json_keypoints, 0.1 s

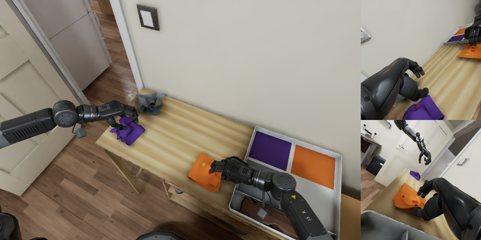R 474 -88 878, 1 60 -80, 1 80 60, 34, tips 15 22 124, 24 71 125, 6 71 125, -10 40 65, -22 39 59. L 462 285 993, 24 -33 -91, -81 45 -38, 37, tips 15 -21 124, 24 -72 126, 6 -73 125, -10 -41 66, -21 -39 60. Base. Camera 182 -123 1613, 50 31 -81, 47 -88 -5
{"right": {"points": [473.3, -160.3, 973.5, 473.6, -109.6, 861.4, 474.4, -66.7, 893.7], "thumb": [15.2, 22.4, 124.3], "index": [23.7, 71.0, 125.1], "middle": [6.4, 71.4, 125.3], "ring": [-9.6, 40.5, 65.0], "little": [-21.7, 39.2, 58.9]}, "left": {"points": [433.0, 324.6, 1102.1, 439.0, 298.0, 981.9, 485.1, 272.5, 1003.2], "thumb": [14.7, -20.6, 124.2], "index": [23.6, -72.3, 125.7], "middle": [6.4, -72.6, 125.3], "ring": [-9.8, -40.7, 65.7], "little": [-21.1, -38.7, 59.7]}, "base": [0.0, 0.0, 0.000]}

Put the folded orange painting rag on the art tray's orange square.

{"right": {"points": [472.6, -163.0, 980.1, 473.0, -113.5, 867.5, 473.7, -70.1, 899.6], "thumb": [14.9, 21.9, 124.3], "index": [23.6, 71.1, 125.1], "middle": [6.4, 71.9, 125.2], "ring": [-9.6, 40.5, 65.2], "little": [-21.6, 39.3, 59.3]}, "left": {"points": [433.1, 324.7, 1102.1, 439.1, 298.0, 981.8, 485.2, 272.6, 1003.2], "thumb": [14.7, -20.9, 123.9], "index": [23.9, -72.9, 126.0], "middle": [6.4, -72.9, 125.3], "ring": [-9.9, -40.9, 65.2], "little": [-20.8, -38.6, 59.8]}}
